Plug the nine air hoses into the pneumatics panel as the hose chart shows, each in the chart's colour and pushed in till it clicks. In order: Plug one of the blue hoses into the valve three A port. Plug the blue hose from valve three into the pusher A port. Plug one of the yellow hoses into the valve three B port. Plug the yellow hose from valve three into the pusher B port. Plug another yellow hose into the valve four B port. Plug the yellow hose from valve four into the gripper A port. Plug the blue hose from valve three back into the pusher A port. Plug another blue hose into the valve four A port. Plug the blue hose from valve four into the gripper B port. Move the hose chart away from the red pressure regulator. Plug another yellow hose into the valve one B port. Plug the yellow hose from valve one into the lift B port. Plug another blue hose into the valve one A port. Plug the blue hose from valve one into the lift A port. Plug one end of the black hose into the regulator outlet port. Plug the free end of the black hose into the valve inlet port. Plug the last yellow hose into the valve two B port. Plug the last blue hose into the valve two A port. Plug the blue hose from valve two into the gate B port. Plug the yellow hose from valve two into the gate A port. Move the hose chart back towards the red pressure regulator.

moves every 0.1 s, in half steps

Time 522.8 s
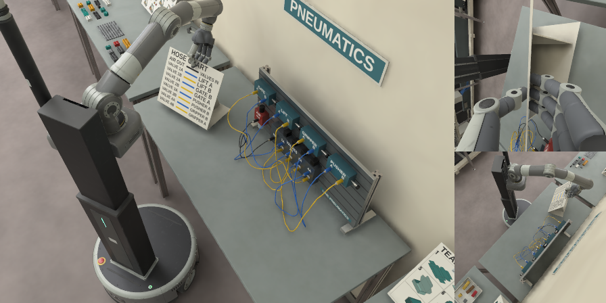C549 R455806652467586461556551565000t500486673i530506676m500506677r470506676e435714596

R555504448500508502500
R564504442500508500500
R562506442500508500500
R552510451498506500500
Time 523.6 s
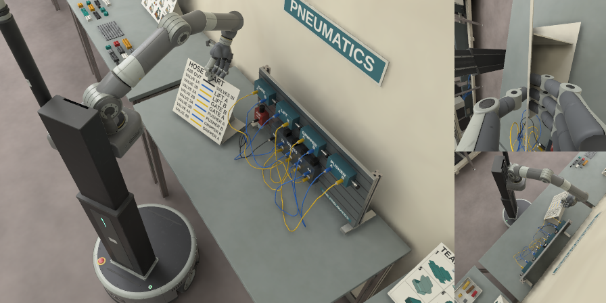C549 R475812633464586464561551561000t500486673i530506676m500506677r470506676e445714586

R503516495
Ri500484492
hold
R498498500
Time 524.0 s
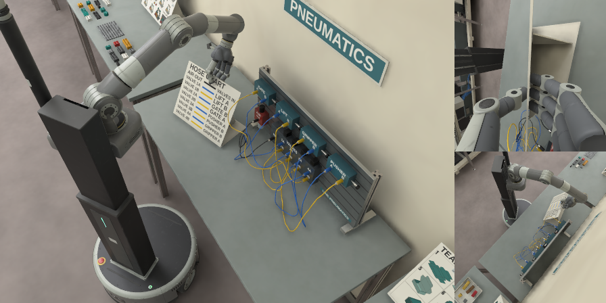C549 R476815632464586464561551561000t500486673i530506676m500506677r470506676e446716585

hold
R500500500500500500500t500520490i500488494m500487494r500489495
Rt500507497i500496498m500496498r500496498
Rt500499500i500501500m500501500r500501500
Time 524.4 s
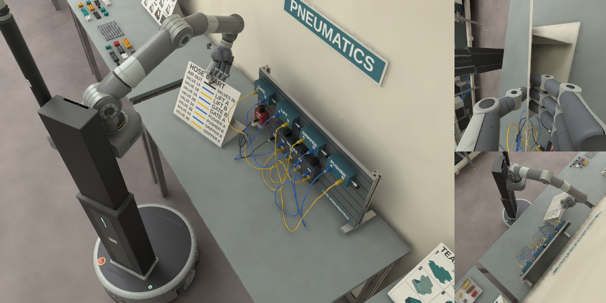C549 R476815632464586464561551561000t500485673i530506677m500506677r470507676e446715585

Rt500498500i500502500m500502500r500502500
Rt500497500i500503500m500503500r500503500
Rt500496500i500504500m500504500r500504500
Rt500486501i500517500m500517500r500517500
Rt500488502i500517501m500517501r500516501
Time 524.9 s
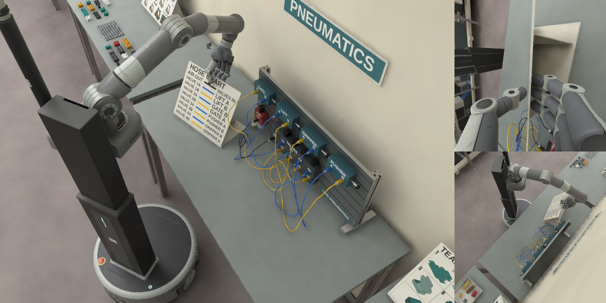C549 R476815632464586464561551561010t500479674i530512677m500513677r470513677e446716585

Rt500492502
Rr500506501
R500498502
R505486505
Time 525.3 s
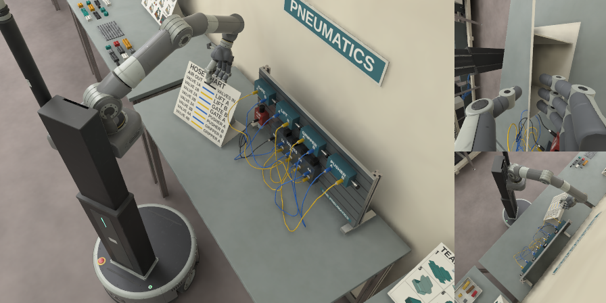C549 R476815632464586464561551561031t500471676i530526678m500526678r470526678e446716585

R511470512t500496500i500505500m500505500r500505500
R520446522502500500500t500487500i500513500m500513500r500514500
R519428526503500497500t500486500i500514500m500514500r500514500
R492418516508500490500m500510500e489448472
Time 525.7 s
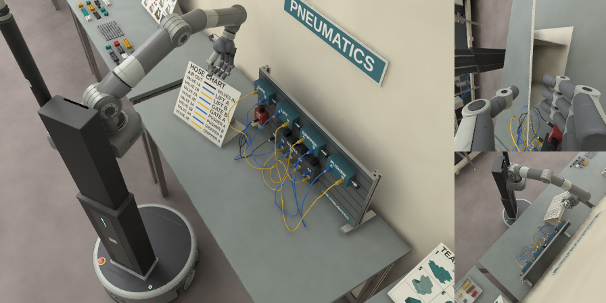C549 R480804636465587465562549561050t500463676i530536678m500536678r470536678e444715587

R458416506515500484500e482404432
R439420494520500481500e463384420
R432430491520500481500
R443448493515500486500
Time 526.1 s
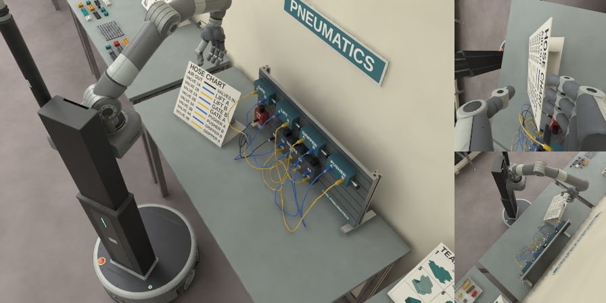C549 R468787636478595477567532567059t500457676i530541678m500540678r470540678e436692571

R462466495510500491500
R483484498505500495500
R496494499
R500500502500500502500
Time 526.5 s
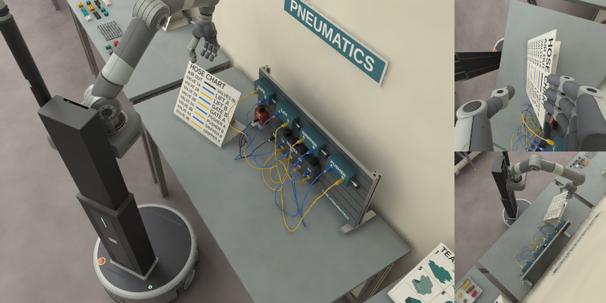C549 R463782636483597482569525568060t500457676i530541678m500540678r470540678e430684566

hold
hold
R500500498
hold
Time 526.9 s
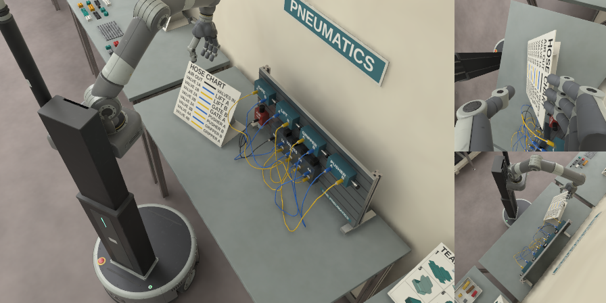C549 R463782636482597482568525568060t500457676i530541678m500540678r470540678e430684566

hold
hold
hold
hold
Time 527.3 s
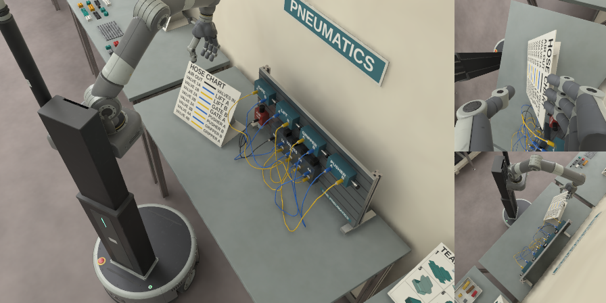C549 R463782636482597482568525568060t500457676i530541678m500540678r470540678e430684566

hold
hold
hold
hold
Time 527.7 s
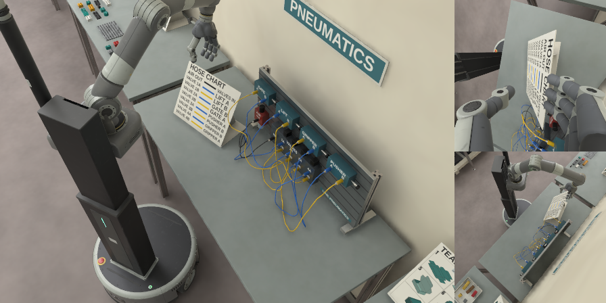C549 R463782636482597482568525568060t500457676i530541678m500540678r470540678e430684566

done
